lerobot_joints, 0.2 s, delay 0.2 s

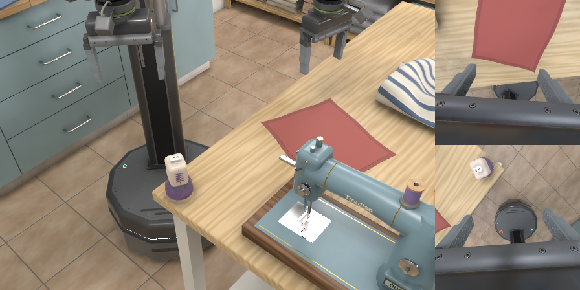R joints 59 -20 60 -5 -115 27, 598 51 278, 0 0 -100, 0 -100 0, 110. L joints 12 48 98 50 -107 41, 450 464 188, 0 0 -100, 53 -85 0, 97. Torso joints 932. Camera 1345 202 752, -74 1 -67, 5 100 -4
{"right_j1.pos": 58.6, "right_j2.pos": -19.9, "right_j3.pos": 59.6, "right_j4.pos": -5.1, "right_j5.pos": -115.5, "right_j6.pos": 26.7, "right_grip.pos": 100, "left_j1.pos": 12.3, "left_j2.pos": 47.7, "left_j3.pos": 97.8, "left_j4.pos": 49.5, "left_j5.pos": -106.9, "left_j6.pos": 41.4, "left_grip.pos": 88, "t1.pos": 931.6}

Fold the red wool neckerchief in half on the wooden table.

{"right_j1.pos": 58.6, "right_j2.pos": -20.0, "right_j3.pos": 59.6, "right_j4.pos": -5.1, "right_j5.pos": -115.5, "right_j6.pos": 26.7, "right_grip.pos": 100, "left_j1.pos": 15.3, "left_j2.pos": 43.6, "left_j3.pos": 88.8, "left_j4.pos": 43.8, "left_j5.pos": -103.7, "left_j6.pos": 63.8, "left_grip.pos": 81, "t1.pos": 931.6}
